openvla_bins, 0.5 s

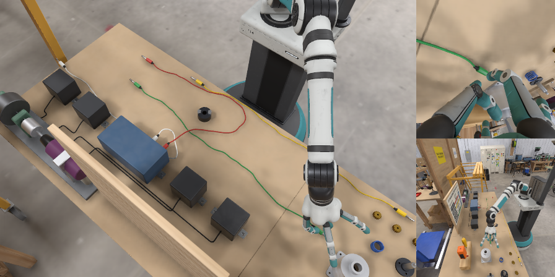R 335 262 960, 24 71 66, 58 44 -68, 158, tips 0 27 98, 16 -5 146, 69 95 129, -69 95 130, -16 -5 146. Base. Camera 1008, 1 -48 -88

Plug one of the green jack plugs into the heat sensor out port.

127 139 146 128 127 127 254 128 128 128 128 128 128 128 128 128 128 128 128 128 128 128 128 128 128
